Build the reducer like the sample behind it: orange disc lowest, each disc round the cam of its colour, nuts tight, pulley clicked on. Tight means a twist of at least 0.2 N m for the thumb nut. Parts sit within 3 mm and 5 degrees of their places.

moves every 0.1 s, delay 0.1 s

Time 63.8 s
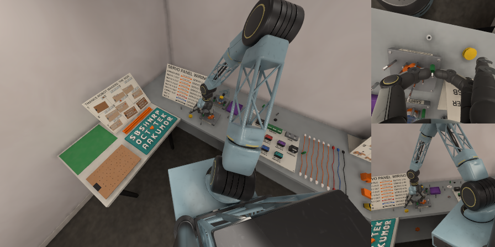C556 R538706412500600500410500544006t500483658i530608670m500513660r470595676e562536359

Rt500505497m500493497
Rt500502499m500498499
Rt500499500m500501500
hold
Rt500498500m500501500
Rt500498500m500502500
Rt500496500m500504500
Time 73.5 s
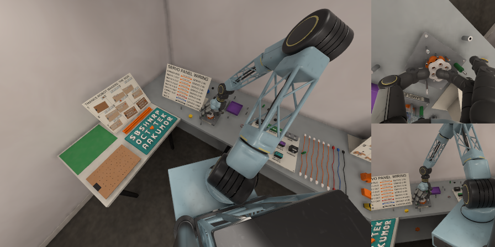C556 R556706412484599501401484506012t500480658i530594676m500516660r470597676e595542351

Rt500499500m500501500r500501500
Rr500501500
Rt500498500m500501500
Rt500498500i500506497m500503500r500505497
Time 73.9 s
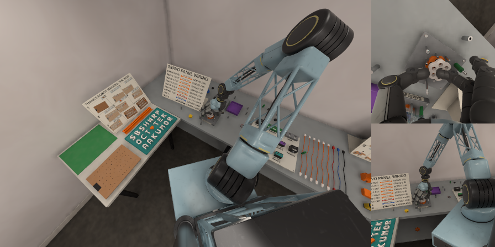C556 R556706412484599501401484506013t500480658i530594676m500517660r470597676e595542351

Rt500499500i500516491r500515491
Ri500517491m500502500r500516490
Ri500516490r500516489
Ri500514490r500514490
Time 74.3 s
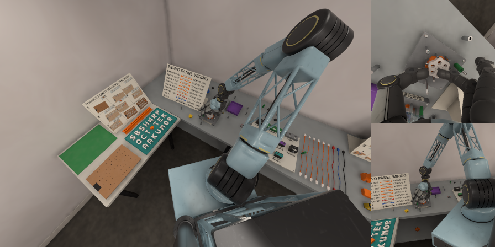C556 R556706412484599501401484506017t500479658i530610668m500519660r470611667e595542351

Ri500512491r500510492
Rr500506495
Ri500504497
Rr500502498
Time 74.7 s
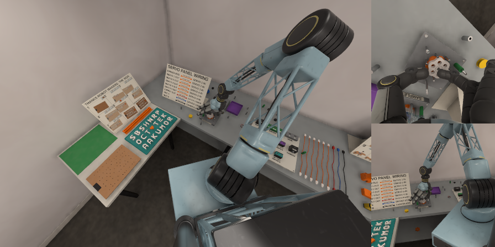C556 R556706412484599501401484506017t500479658i530624658m500519660r470623659e595542351

hold
R500498500t500499500i500501499m500501500
R500486499t500495500m500505500
R500471499t500492500m500508500e502484481
R500458500t500489501i500502498m500510500e501478474
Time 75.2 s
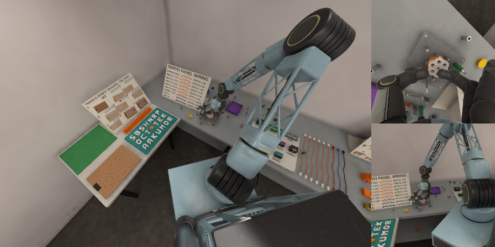C556 R556702411484599501401484506022t500476658i530623659m500522660r470624657e595538347

R503455502500501500500t500489500m500511500e499477471
R511463507500507500500e499483477
R522473514499514499500e501490485
R536481524499521499500i500503497e501496493
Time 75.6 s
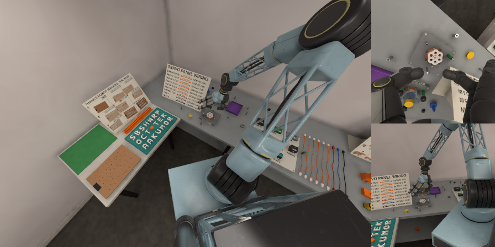C556 R560685414485599503402485513045t500465658i530623659m500533661r470625657e595530337

R545486530499528499500
R549490534499532499500t500499500
R550493536500534499500
R547496537500535498500
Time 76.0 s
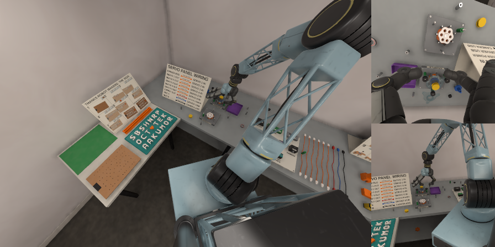C556 R579679427489599507416487553047t500464658i530623659m500534661r470625657e594532339

R543497537499535498500
R535499538499535498500
R530501537499535498500
R522502537499535498500
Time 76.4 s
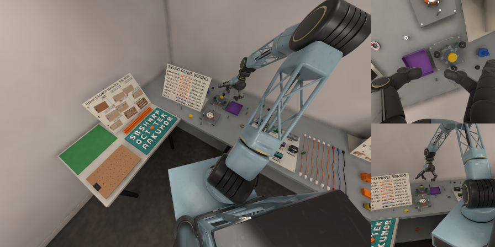C556 R597679443495599508456490589047t500464658i530622659m500534661r470625657e590538349

R514503538499535498500
R505504538499535499500e481520530
R497505538499535499500
R489507537499535499500
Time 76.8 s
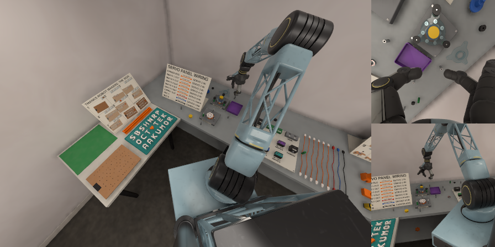C556 R603680460500600507509493599047t500464658i530622659m500534661r470625657e583547362

R480508538499535500500
R472509537499535500500
R466510537499534500500
R459511537499534500500
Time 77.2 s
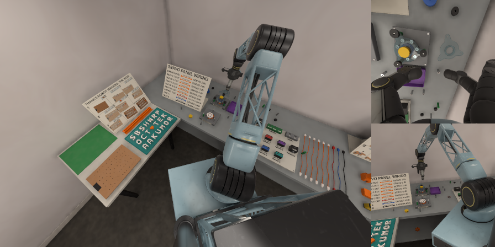C556 R596683474502600503553496584047t500464658i530622659m500534661r470625657e573556373

R455513537500535501500
R451515536500534501500
R450517534500532501500
R451520532500530501500
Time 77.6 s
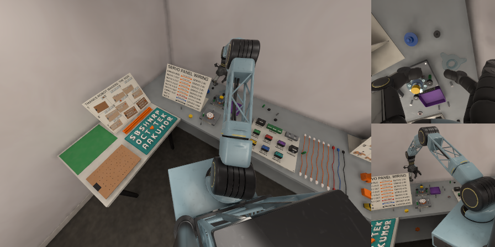C556 R574690492502600500592499540047t500464658i530622659m500534661r470625657e554576388

R455523528501527501500
R467524521501519501500
R479523513501512501500
R491514506
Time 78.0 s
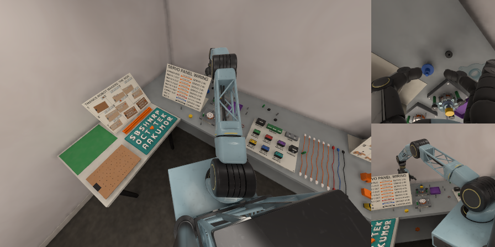C556 R557699502501600499600499506047t500464658i530622659m500534661r470625657e545593394

hold
hold
R501500499
hold
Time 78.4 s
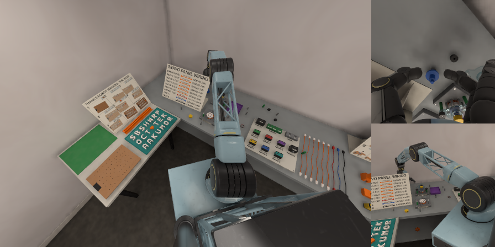C556 R555702503500600500600500503047t500464658i530622659m500534661r470625657e545594395

hold
hold
hold
R500501491
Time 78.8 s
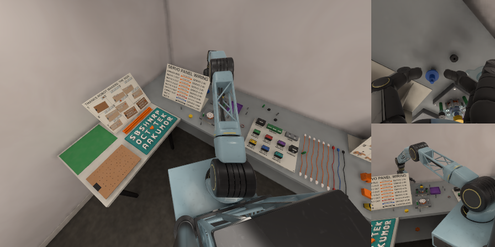C556 R555702503500600500600500503047t500464658i530622659m500534661r470625657e545593394

R501502482
R501501474
R501504472e502468489
R501512480
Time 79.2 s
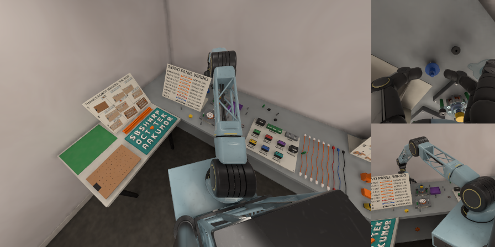C556 R556703493500600500600500503047t500464658i530622659m500534661r470625657e545581390

R501519492
R500521499
R499517500
R500510500
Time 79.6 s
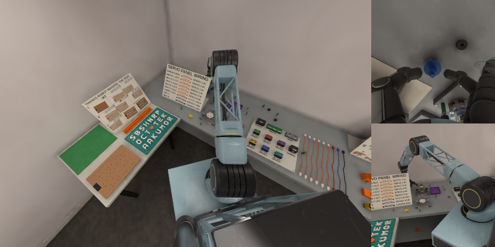C556 R556711491500600500600500503047t500464658i530622659m500534661r470625657e545583391

R500508500
hold
hold
hold
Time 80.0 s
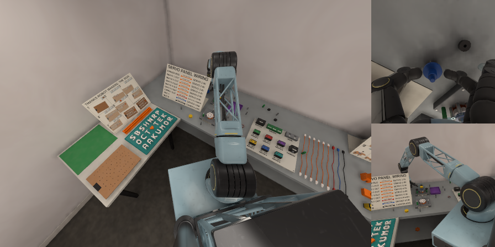C556 R556713491500600500600500503047t500464658i530622659m500534661r470625657e545585392

hold
Rt500501500i500502498m500499499
Rt500504500m500496499
Rm500495500
Rm500495500
Rt500505500m500495500
Rt500502500m500499500r500500501
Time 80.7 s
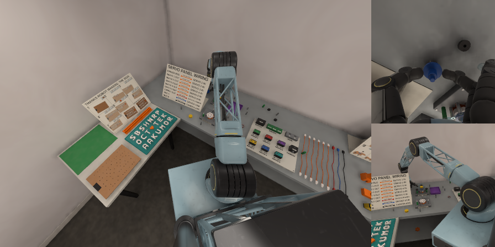C556 R556713491500600500600500503039t500467658i530621660m500529660r470625657e545585392

Rt500504499i500501499m500496498r500496503
Rt500506498i500497502m500492497r500493506
R500498500t500507497i500493505m500490496r500493506
R500488500i500493505r500492506
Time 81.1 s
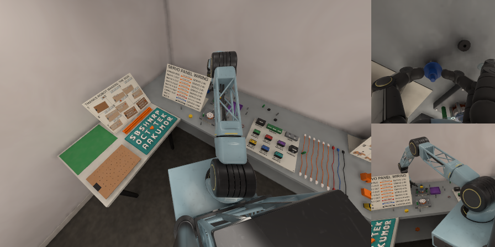C556 R556713491500600500600500503037t500468658i530617664m500528660r470620661e545585392

R501477500i500496503r500492506
R504469497500499500500i500499501r500492505
R509468494r500492505
R522472487500498500500i500501499r500492505
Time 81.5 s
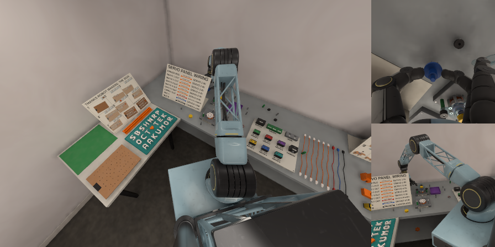C556 R557703490500600500600500504037t500469658i530608670m500529660r470610668e546576388

R536477479500496500500r500492505
R546482473500494500500r500492505
R549485469499494500500i500497502r500491504
R549488467499494500500i500495503
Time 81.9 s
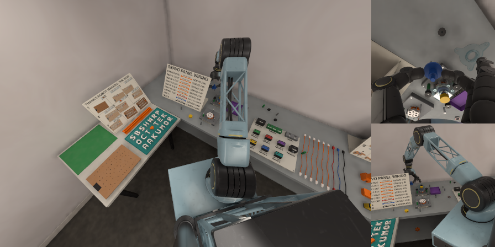C556 R573694481500600501599500511037t500469658i530608670m500529660r470601674e555563381

R549489465499493500500
R546490461499492500500
R541491457499492500500
R531493452500491500500i500498501r500499501e522471473
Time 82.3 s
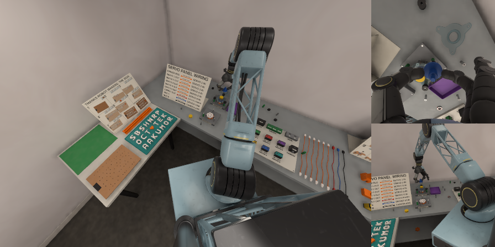C556 R594689465500600500598500522037t500469658i530603673m500529660r470595675e566552372

R519494448500490500500e517469470
R499496448499489500500
R479498450499489499500
R463501456499490499500i500498501
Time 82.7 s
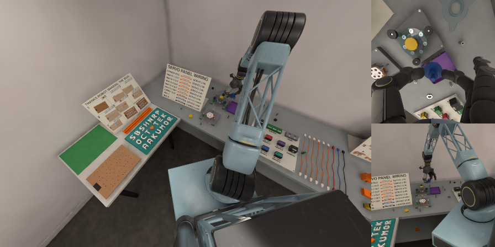C556 R598687442500600501593500537036t500469658i530602674m500529660r470595676e569538359

R454502461499492500500
R450505466499493500500
R448507469499493500500
R447508471499494501500
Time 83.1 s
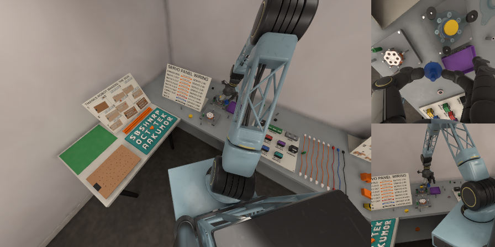C556 R578689426501600501587499549036t500469658i530600674m500529660r470594676e559529352

R448511473499494501500
R453516477499494500500e482498500
R460520481499496500500
R476521488499498501500
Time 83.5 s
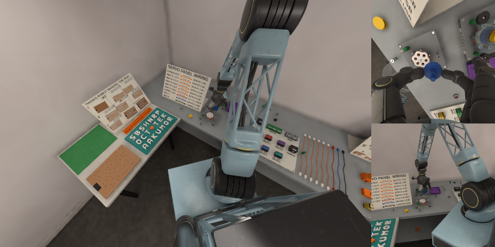C556 R557694415501600500583500556036t500469658i530600674m500529660r470594676e551528352

R491518496
R499510500
R500503500500500500500
hold
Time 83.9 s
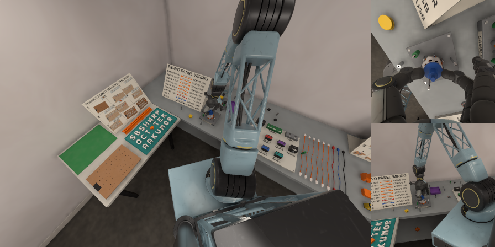C556 R552701412500600499582500557036t500469658i530600674m500529660r470594676e550530355

hold
R501500500
hold
hold
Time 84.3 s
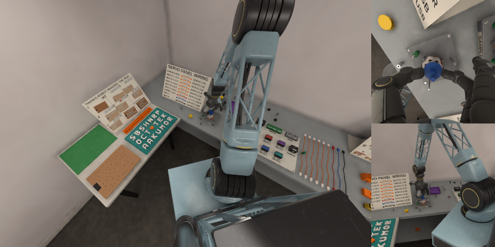C556 R552701412500600500582500557036t500469658i530600674m500529660r470594676e550530355

R500502499500498500500
R501503498500497500500
R502505498
R502505498
